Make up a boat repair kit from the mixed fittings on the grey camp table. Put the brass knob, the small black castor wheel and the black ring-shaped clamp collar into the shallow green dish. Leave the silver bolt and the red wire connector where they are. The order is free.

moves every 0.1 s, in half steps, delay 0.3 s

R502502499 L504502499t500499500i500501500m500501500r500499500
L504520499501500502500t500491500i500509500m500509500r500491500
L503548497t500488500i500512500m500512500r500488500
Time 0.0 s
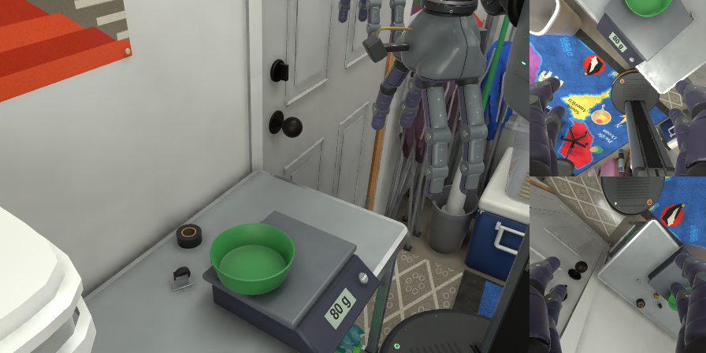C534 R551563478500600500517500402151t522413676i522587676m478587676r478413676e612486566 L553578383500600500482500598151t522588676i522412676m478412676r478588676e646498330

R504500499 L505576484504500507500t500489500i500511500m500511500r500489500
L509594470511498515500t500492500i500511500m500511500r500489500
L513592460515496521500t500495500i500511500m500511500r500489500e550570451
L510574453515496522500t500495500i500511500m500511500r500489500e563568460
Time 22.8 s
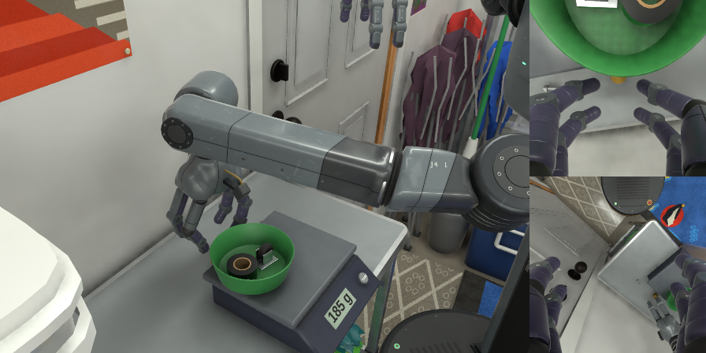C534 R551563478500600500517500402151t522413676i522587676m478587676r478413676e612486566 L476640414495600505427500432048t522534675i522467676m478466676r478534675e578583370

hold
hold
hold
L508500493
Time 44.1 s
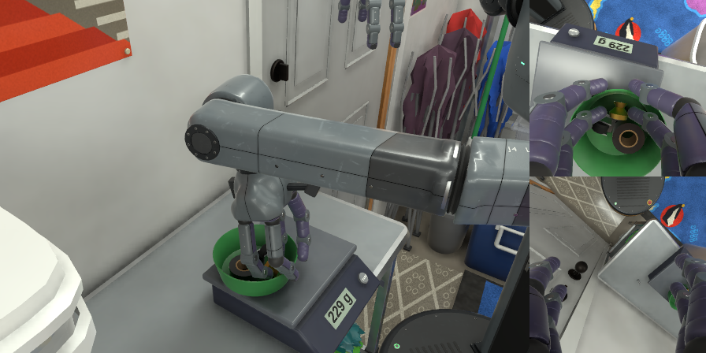C534 R551564478500600500517500402151t522413676i522587676m478587676r478413676e612487566 L509628386525596490462500408029t522524676i522476676m478475676r478525676e589565343

L553434496504500505500t500517500e529454466
L556440497504500505500e529456472
L550450499e523462480
L535462499
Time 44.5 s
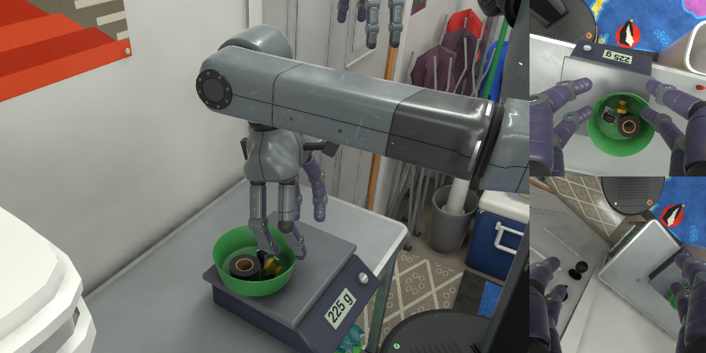C534 R550564478500600500517500402151t522413676i522587676m478587676r478413676e612486566 L516612387521597491461500408084t522552676i522449676m478449677r478551677e594554336

L520480502
L506494505500500500500
L499502504500500500500
hold
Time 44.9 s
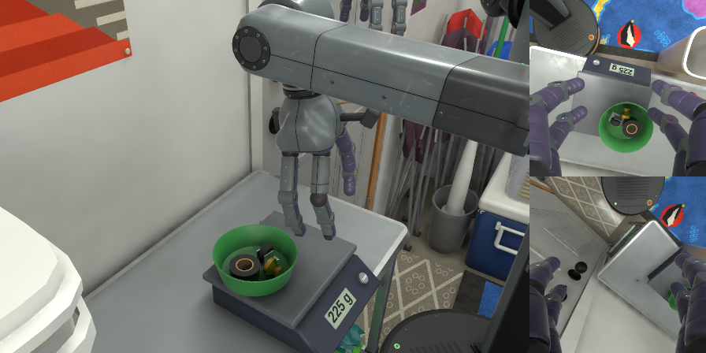C534 R551563478499600500517500402151t522413676i522587676m478587676r478413676e612487566 L525603386520598492461500408090t522555676i522446676m478446676r478554676e599549332

hold
hold
hold
hold
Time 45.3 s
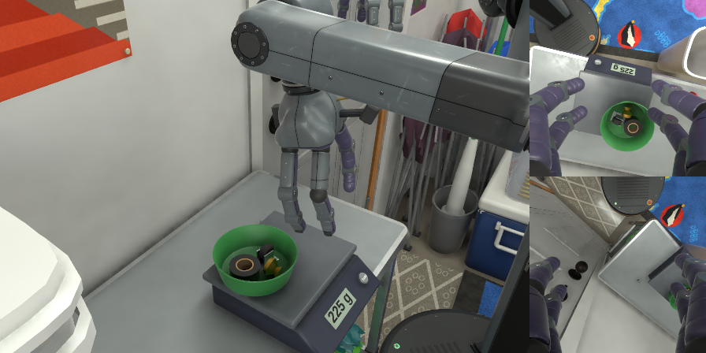C534 R550564479500600500517500402151t522413676i522587676m478587676r478413676e612487566 L524603387520598492461500408090t522555676i522446676m478446676r478554676e599549332

hold
hold
hold
hold
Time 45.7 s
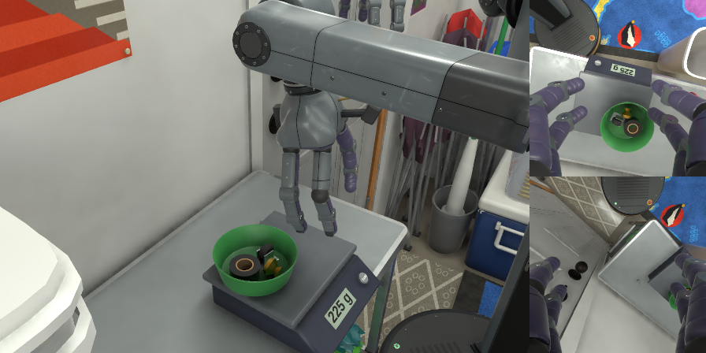C534 R551563478500600500517500402151t522413676i522587676m478587676r478413676e612487566 L524603387520598492461500408090t522555676i522446676m478446676r478554676e599549331

hold
hold
hold
hold
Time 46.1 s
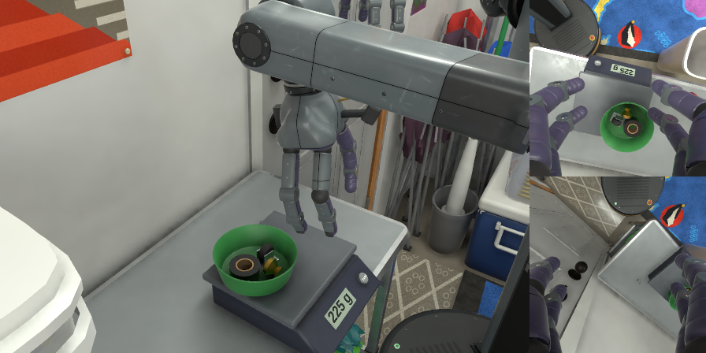C534 R551564478500600500517500402151t522413676i522587676m478587676r478413676e612487566 L524603387520598492461500408090t522555676i522446676m478446676r478554676e599549332

hold
hold
hold
hold
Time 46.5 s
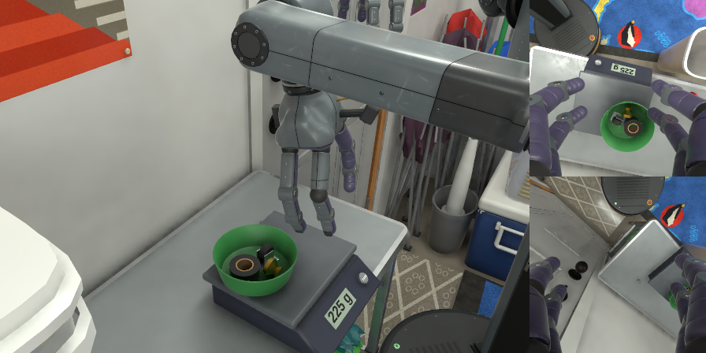C534 R551564478500600500517500402151t522413676i522587676m478587676r478413676e612487566 L524603387520598492461500408090t522555676i522446676m478446676r478554676e599549332

done
